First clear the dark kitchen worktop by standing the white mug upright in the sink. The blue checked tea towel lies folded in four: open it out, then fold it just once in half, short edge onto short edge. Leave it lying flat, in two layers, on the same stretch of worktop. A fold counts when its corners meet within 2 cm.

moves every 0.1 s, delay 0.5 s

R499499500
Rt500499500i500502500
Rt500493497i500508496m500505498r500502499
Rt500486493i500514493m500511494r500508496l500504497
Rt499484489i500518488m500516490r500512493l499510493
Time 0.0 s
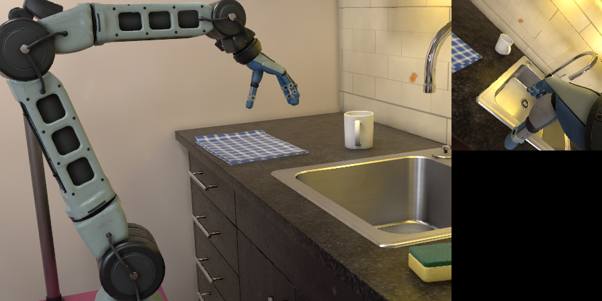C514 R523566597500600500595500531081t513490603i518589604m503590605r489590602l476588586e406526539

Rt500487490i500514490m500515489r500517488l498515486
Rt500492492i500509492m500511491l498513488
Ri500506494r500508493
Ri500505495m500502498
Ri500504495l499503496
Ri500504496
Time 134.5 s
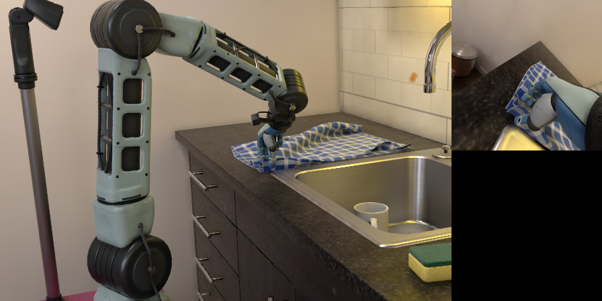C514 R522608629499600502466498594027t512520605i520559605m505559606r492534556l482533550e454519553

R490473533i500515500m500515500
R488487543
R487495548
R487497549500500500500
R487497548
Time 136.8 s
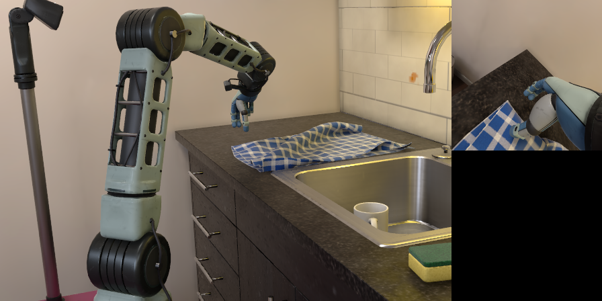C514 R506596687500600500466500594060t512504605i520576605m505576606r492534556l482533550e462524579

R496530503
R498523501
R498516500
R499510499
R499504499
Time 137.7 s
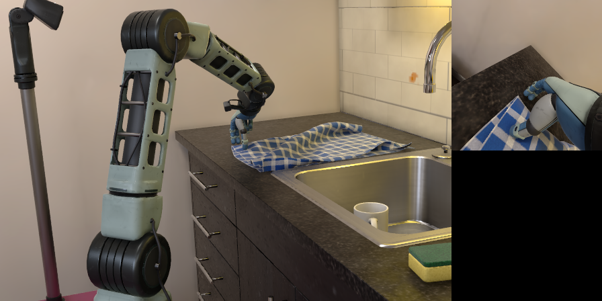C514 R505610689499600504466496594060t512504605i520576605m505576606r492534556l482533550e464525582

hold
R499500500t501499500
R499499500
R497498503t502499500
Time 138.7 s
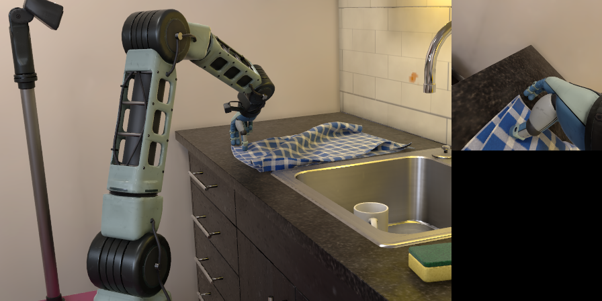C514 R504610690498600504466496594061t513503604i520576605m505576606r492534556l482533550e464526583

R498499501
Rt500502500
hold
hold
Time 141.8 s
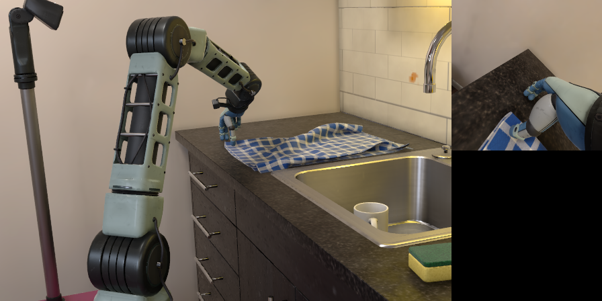C514 R495610708498600504466496594060t513503604i520576605m505576606r492534556l482533550e464530594

R504484499t500507501i500495500m500495500
R511470498
R524472494500498499500i500495500m500495500
R537482491499495499500t500501500i500499500m500499500
R543491489499494500500t500505499i500497500m500497499r500500499l500500499
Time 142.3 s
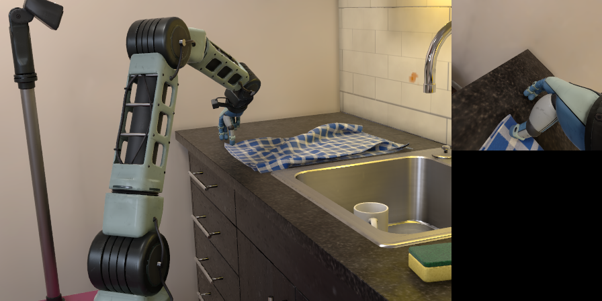C514 R496610708498600504466496594060t513503604i520576605m505576606r492534556l482533550e464530594

R546494487499494500500t500498500i500499500m500499500r500500499l501500500
R547496487499494499500t500504500i500496500m500496500l500500499
R546496488499494499500t500498500i500499500m500499500r500500501l500500501
R547496488499494500500
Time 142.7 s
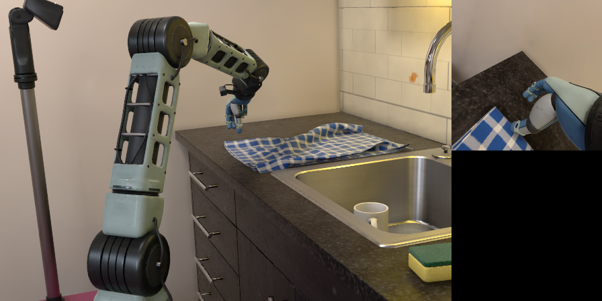C514 R504600706499600504464496593048t513509605i520570605m505570606r492534556l482533550e465530593

R548496487499494500500t500498500i500501500m500501500e527516513
R547497487499494499500m500501500
R543497488499495499500
R526497492499497500500
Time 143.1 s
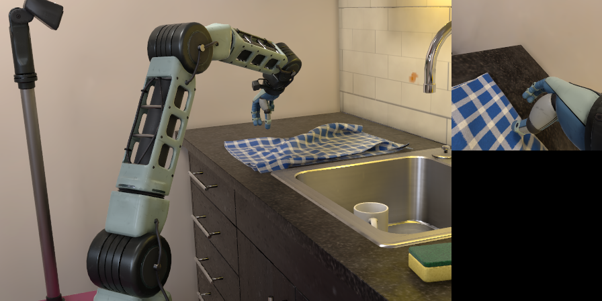C514 R524598701499600502456498590044t513511605i520568605m505568605r492534555l482533549e475533596

R507498498
R499498500
hold
R499500499t500503500i500497500m500497500
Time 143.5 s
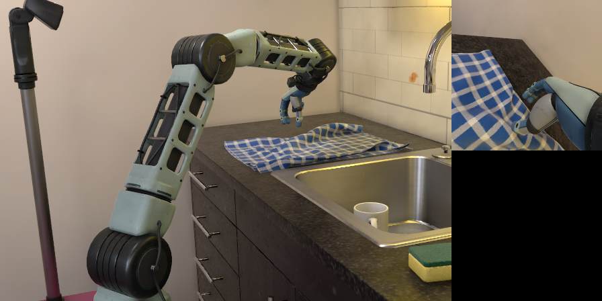C514 R548597696500600501447499585046t513510605i520568605m505568605r492534556l482533551e491542602

R499509498500503500500t500505500i500498500m500498500r500500499l500500499
R499519498500506500500t500503500i500498500m500498500
R499521498501506500500t500504500i500498500m500498500
R500519498501504500500t500500499i500499500m500499500
R500517498t500499500r500500501
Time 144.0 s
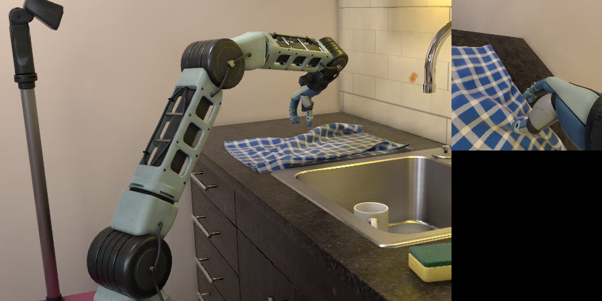C514 R550597695500600500446500584046t513510605i520568605m505568605r492534556l482533551e492543602

R499514499500501500500
R499507499t500499500
hold
hold
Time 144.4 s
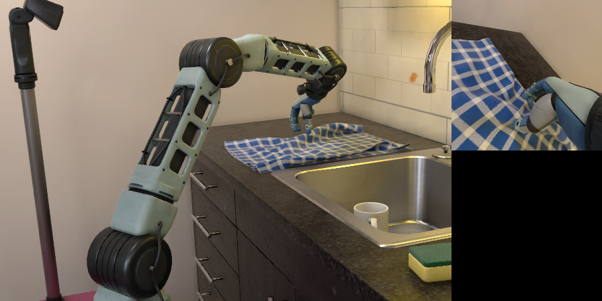C514 R550604694499600501452499588039t513514605i520565605m505566605r492534555l482533550e491542601

hold
Rt500505500i500495500m500495500
hold
Rt500505500i500495500m500495500
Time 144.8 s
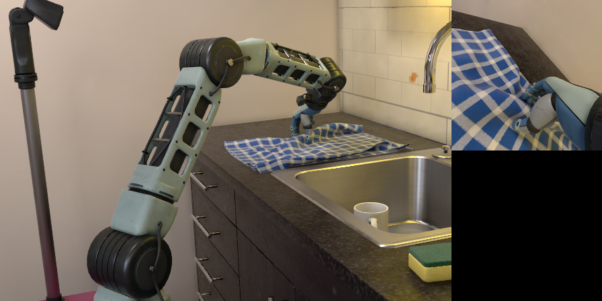C514 R550610694499600501453499588040t513513605i520565605m505565605r492534556l482533550e492543601

R499499500t500504500i500495500m500495500
Rt500504500i500495500m500495500
Rt500504500i500494500m500495500
Rt500504500i500494500m500495500
Rt500505500i500494500m500495500
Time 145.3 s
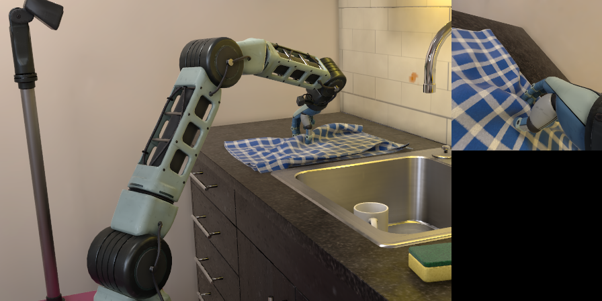C514 R550610694499600501453499588032t513517604i520561605m505561605r492534556l482533550e492543601

Rt500505500i500494500m500495500
Rt500505500i500494500m500495500
Rt500505500i500494500m500495500
Rt500505500i500493500m500495500
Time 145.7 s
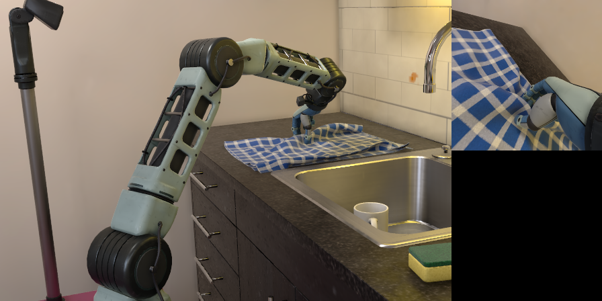C514 R550610694499600501453499588020t513521605i520553606m505554605r492534556l482533550e492543601

Rt500505500i500493499m500494500
Rt500505500i500494499m500494500
Rt500506499i500495498m500494499
Rt500508499m500494499
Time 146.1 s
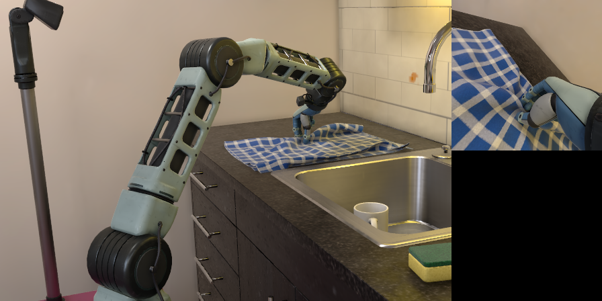C514 R550610694499600501453499588008t513527605i520547606m505548606r492534556l482533550e492543601

Rt500506498i499498499m500497498
Rt501512496i498496498m499495497r500500499
Rt501517494i497494498m499493496r500500497l501500498
Rt501518494
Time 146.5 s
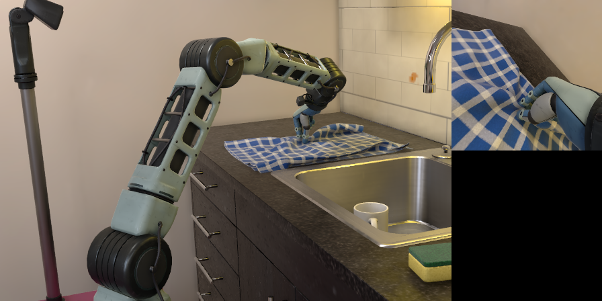C514 R550610694499600501453499588000t513529605i520541605m505543606r492534556l482533550e492543601

Rr500500497l501501498
Rl501500498
Rm499493496r500500498l501500498
Rr500500498l500500498
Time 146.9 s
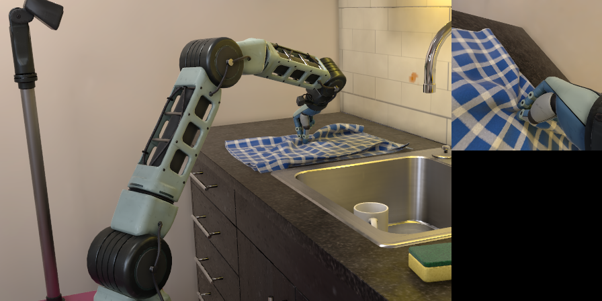C514 R550610694499600501453499588000t512529605i520538604m505541605r492534555l482533549e492543601

Rr500500498l500500498
Rr500500498
R499496500r500500498l500501498
R498491501r500501498l500501499
R497487502
R497486502l500501499
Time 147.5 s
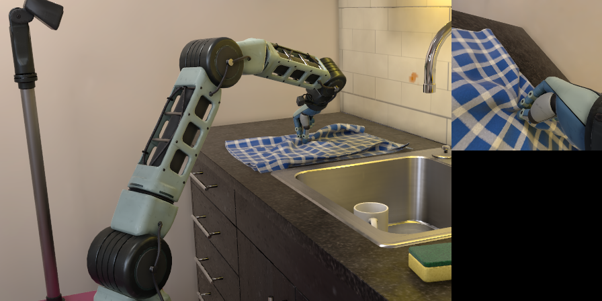C514 R550610694499600501453499588000t513530605i520540605m506541606r492534551l483533545e492543601

R497489502r500501499
hold
hold
Rr499501499
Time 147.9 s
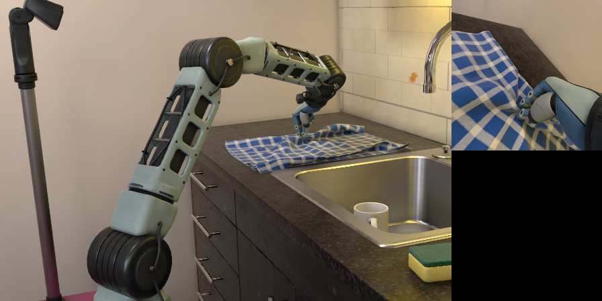C514 R550607695499600501453499588000t513530605i520540605m506541606r492534548l482534544e491542601

hold
R498498501
R495497506
R493497510
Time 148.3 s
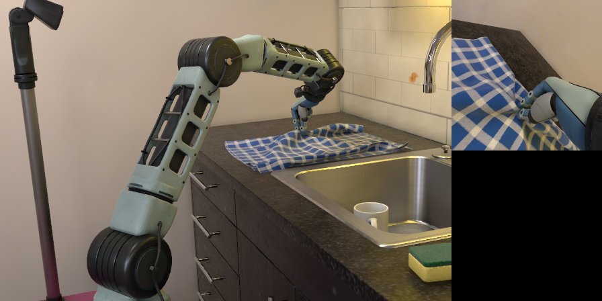C514 R549604696499600501453499588000t513530605i520540605m506541606r492535547l482535543e491542601

R493497511
R494497508
hold
R499498500
hold
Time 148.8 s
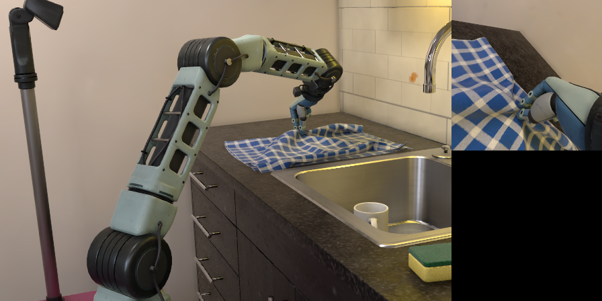C514 R548604698499600501453499588000t513530605i520540605m506541606r491536547l482535543e490543602

hold
hold
hold
hold
hold
